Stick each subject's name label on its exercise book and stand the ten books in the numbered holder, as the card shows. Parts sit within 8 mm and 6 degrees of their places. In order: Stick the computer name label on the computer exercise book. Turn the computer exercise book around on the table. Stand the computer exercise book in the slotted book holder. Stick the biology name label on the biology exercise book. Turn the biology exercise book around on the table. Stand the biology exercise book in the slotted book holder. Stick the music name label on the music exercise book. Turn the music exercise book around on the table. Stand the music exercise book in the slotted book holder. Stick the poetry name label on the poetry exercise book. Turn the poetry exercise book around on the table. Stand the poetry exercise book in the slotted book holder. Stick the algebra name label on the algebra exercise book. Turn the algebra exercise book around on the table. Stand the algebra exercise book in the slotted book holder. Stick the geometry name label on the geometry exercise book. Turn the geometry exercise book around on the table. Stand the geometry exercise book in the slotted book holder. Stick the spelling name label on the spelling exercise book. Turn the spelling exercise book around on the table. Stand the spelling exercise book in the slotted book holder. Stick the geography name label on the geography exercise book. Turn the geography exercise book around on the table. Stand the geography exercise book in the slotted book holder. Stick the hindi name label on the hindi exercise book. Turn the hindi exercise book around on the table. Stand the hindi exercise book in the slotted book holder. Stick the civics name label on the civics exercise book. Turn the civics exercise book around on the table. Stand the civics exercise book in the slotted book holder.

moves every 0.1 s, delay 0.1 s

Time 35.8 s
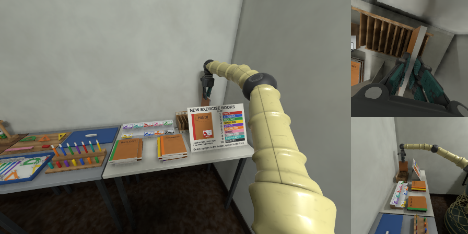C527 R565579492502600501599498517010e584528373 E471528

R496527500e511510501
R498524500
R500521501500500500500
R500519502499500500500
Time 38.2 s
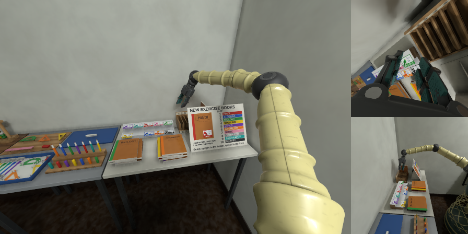C527 R511590482460591514562538431039e591527369 E471528

R460521470501531496500e479459486
R466523467503528492500e462452485
R472526471504524490500e449455487
R476528477505520489500e441465491
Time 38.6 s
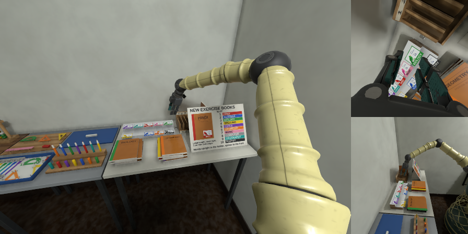C527 R495600470477592531528536411039e581510364 E471528

R481530485504516491500
R488528495502510495500
R494520500501504498500
R498509501
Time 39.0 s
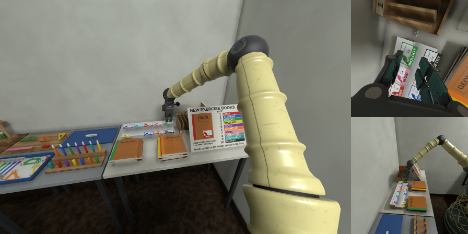C527 R488612466494592538514539409039e559499362 E471528

R499502500
R498499500
hold
R501504502
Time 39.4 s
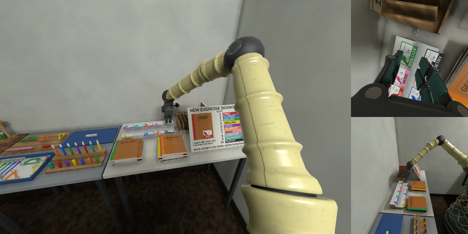C527 R487614466494592538514539409039e556500363 E471528

R500514506
R499522509500499500500e495515511
R498524509e496516511
R499519508e495513509
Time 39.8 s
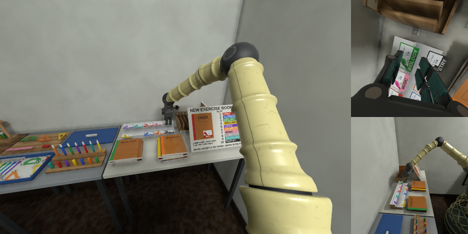C527 R487620469494592538515538409039e555503365 E471528

R499513505e495509507
R498508504e497507505
R498504505e498506503
R499500505e499504502
